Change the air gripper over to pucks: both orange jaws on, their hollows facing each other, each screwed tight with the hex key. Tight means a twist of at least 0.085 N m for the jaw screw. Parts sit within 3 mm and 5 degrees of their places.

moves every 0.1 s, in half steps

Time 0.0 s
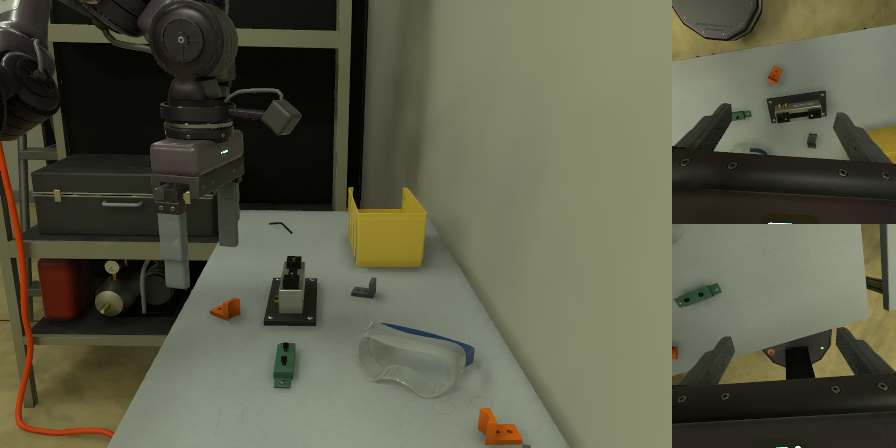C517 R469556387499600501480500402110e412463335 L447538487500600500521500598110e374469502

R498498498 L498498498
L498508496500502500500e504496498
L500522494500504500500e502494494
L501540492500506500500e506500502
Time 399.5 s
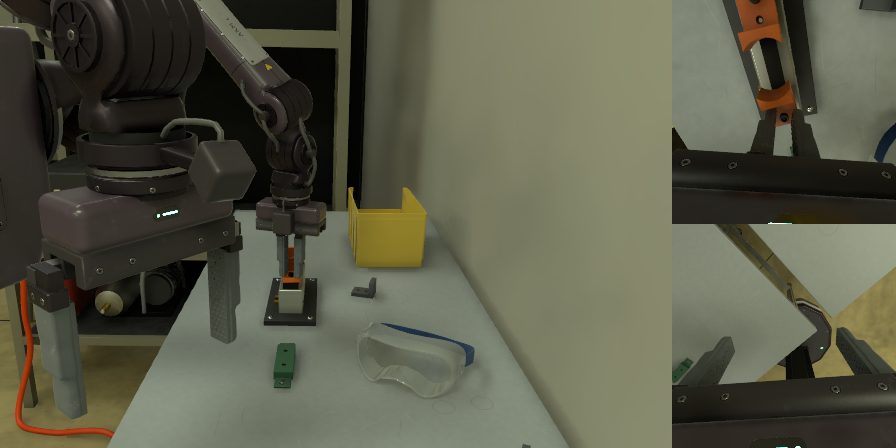C517 R472556336500600501439500421110e398464314 L483598480500600500597500476016e431472485

L498498500502468500500
L498498500502468498500
L498498500500474498500
L498498500500482500500
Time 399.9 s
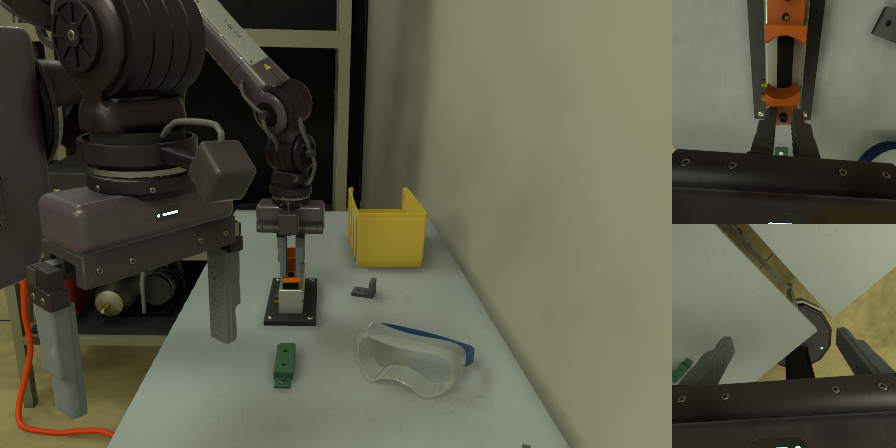C517 R472556336500600501439500421110e398464314 L483598480501600501600499497016e430473486

L498498500500490500500
hold
hold
L496498498500500500528
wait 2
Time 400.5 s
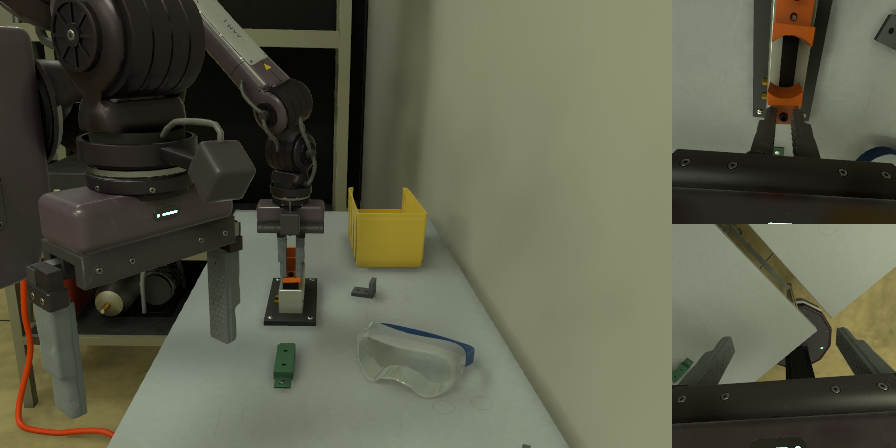C517 R472556336500600501439500421110e398464314 L483598480500600500600500503016e430474486

L498498500
hold
hold
hold
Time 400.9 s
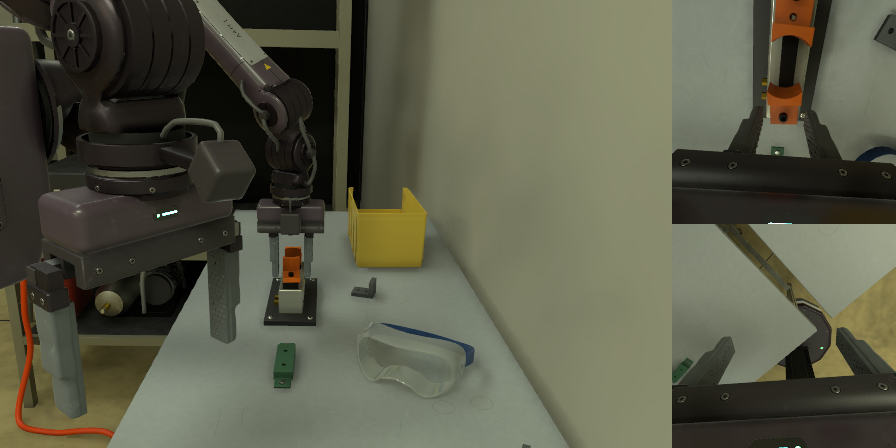C517 R472556336500600501439500421110e398464314 L483598480500600500600500503044e430474486

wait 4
L498500502
L496500506
L497502510
L495502510
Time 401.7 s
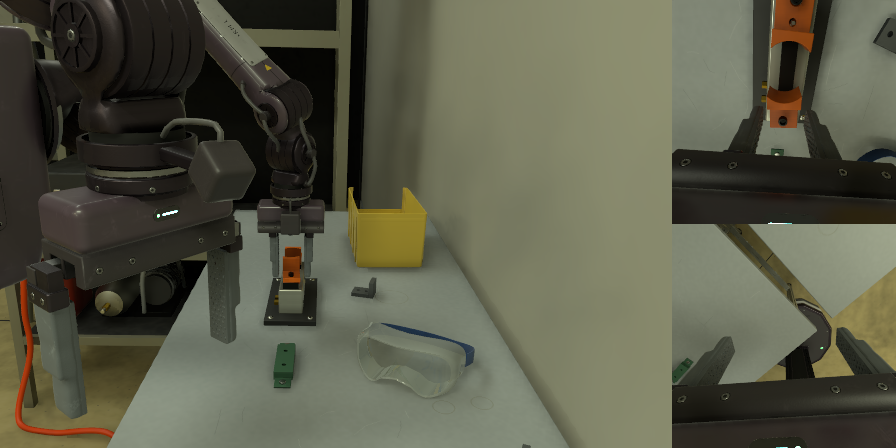C517 R472556336500600501439500421110e398464314 L483598482500600500600500503044e430474486

L495502510
L495502510
L497502508
L499500508
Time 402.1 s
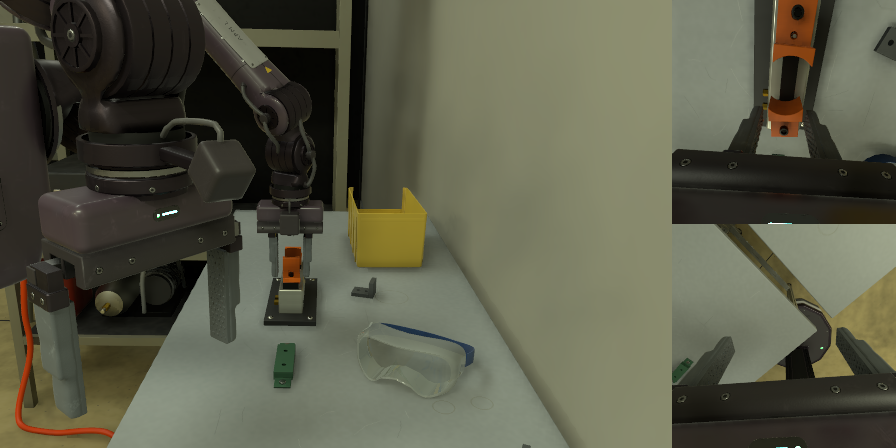C517 R471556336500600501439500421110e398464314 L483599484500600500600500503044e430474486

hold
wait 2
L498498500
L498498502500502500500
hold
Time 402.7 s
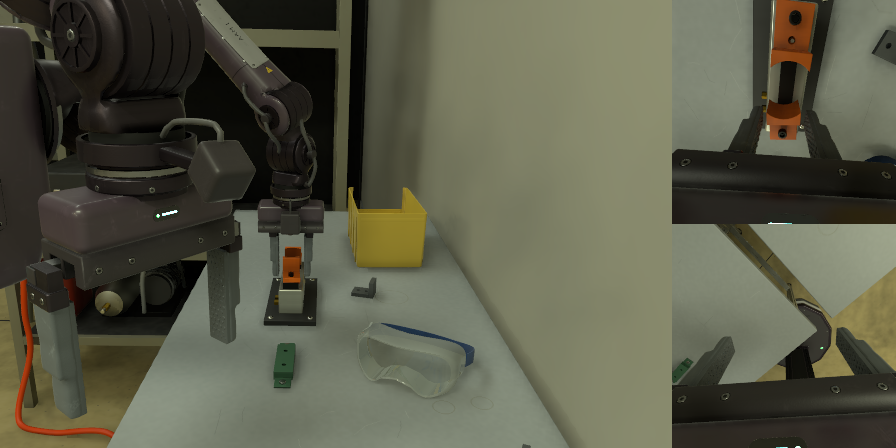C517 R471556336500600501439500421110e398464314 L483599485500600500600500503044e430474486

hold
hold
L498498498500500500497
hold
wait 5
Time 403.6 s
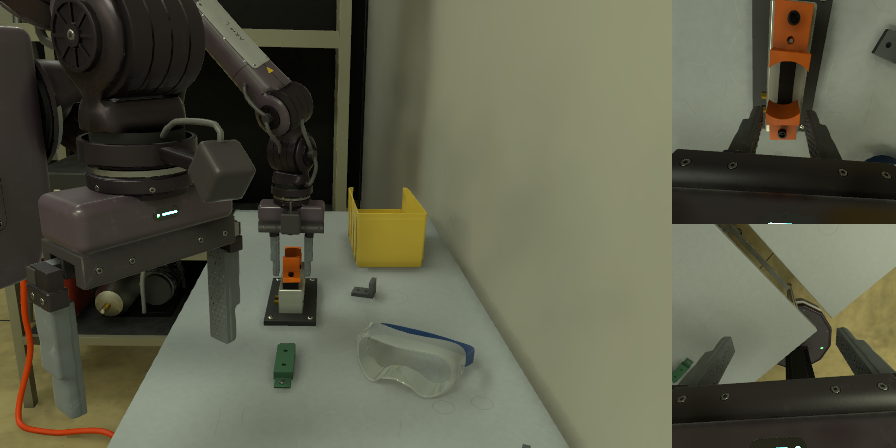C517 R472556336500600501439500421110e398464314 L483599485500600500600500502041e431474486

hold
L498498500500500500497
hold
L496498500500500500497
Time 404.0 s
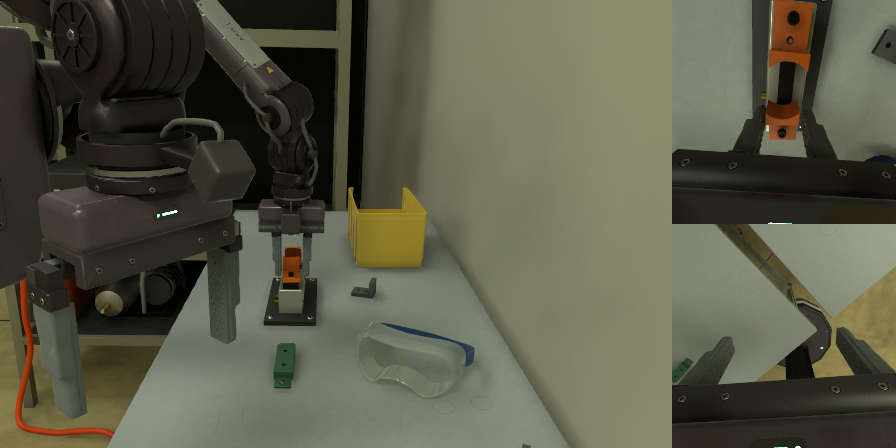C517 R472556336500600501439500421110e398464314 L483599485500600500600500502038e431474486

hold
L498498500500500498497
hold
L498498500502500500497
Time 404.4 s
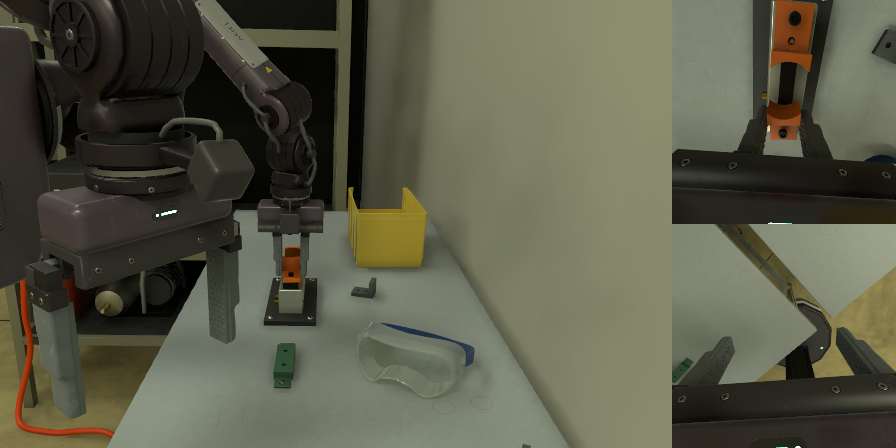C517 R471556336500600501439500421110e398464314 L483599485500600500600500502031e430474486

hold
L500498500500500500497
hold
hold
L498498500500500500497
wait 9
